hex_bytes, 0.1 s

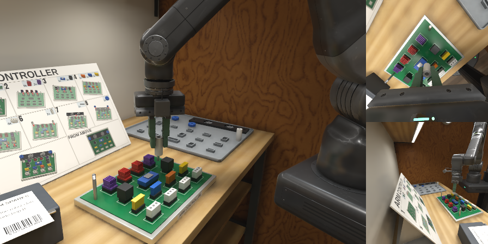R -49 251 591, 0 100 0, 97 0 26, 18. Base. Camera 375, 1 32 95, 100 -4 0

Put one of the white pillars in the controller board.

78D6E17DE8017FE83DFFF800800800
